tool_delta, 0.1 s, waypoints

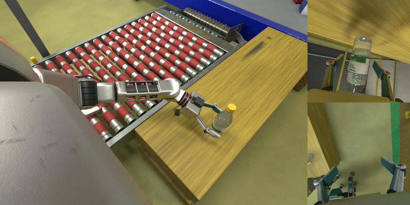R 636 311 -74, 0 100 0, 67 0 -75, 144. L 284 642 342, 82 42 -39, 43 0 90, 105. Camera 724, 0 81 58, 100 0 0

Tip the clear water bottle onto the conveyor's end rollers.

R500500500500500500501 L500500506501501500500
